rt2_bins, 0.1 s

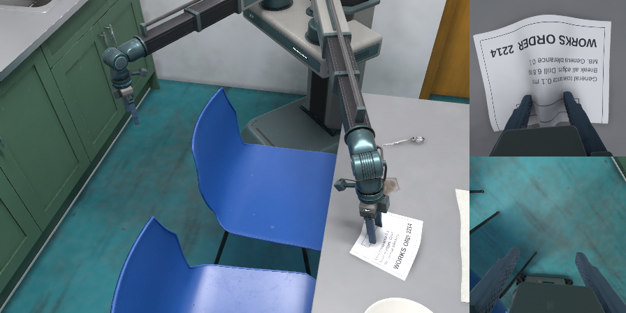R 814 32 741, 0 0 -100, 0 -100 0, 80. L 426 897 747, -13 20 -97, 85 53 0, 45. Camera 1038 1354 1756, -30 -64 -71, -87 49 -7

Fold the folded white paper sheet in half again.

0 128 128 128 128 128 128 0 128 128 129 130 128 128 122
